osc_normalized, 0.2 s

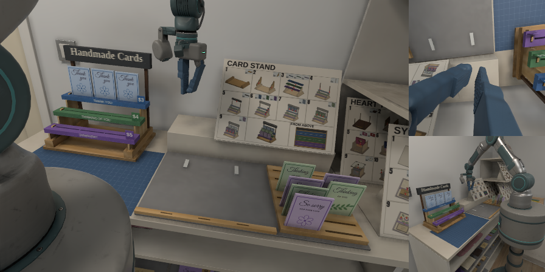R 521 -333 266, 1 -3 -100, 71 71 -2, 11. Base. Camera -216 -193 478, 86 -25 -45, -24 -97 8

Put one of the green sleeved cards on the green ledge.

[-0.108, -0.119, -0.034, 0.000, 0.009, 0.240, 0.76, 0.000, 0.000, 0.000]
